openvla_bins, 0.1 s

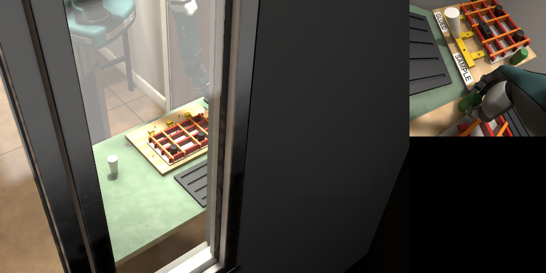R 58 -84 1929, -5 72 69, 92 30 -25, 24, tips 16 25 124, 25 63 126, 6 64 125. Base. Camera 1257, 1 -75 -66

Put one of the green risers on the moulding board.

128 128 129 128 128 128 25 128 128 128 128 128 128 128 128 128 128 128 128
